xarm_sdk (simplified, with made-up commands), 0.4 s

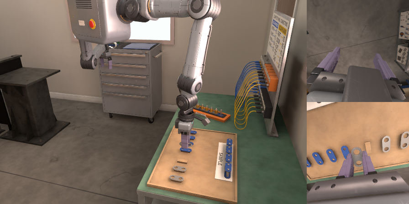R -25 -572 927, 0 -1 -100, -92 -39 0, 26. L 360 500 1007, 0 0 -100, 0 -100 0, 94. Base. Camera -777 -1092 1539, 66 63 -41, 68 -73 -2
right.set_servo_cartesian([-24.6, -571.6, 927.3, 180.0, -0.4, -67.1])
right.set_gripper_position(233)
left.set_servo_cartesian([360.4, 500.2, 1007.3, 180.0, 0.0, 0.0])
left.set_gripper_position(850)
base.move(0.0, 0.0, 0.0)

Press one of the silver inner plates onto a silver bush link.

right.set_servo_cartesian([71.1, -546.4, 937.4, 180.1, -0.1, -70.9])
right.set_gripper_position(1)
left.set_servo_cartesian([360.6, 500.5, 1007.6, 180.0, 0.0, 0.0])
base.move(0.0, 0.1, 0.0)
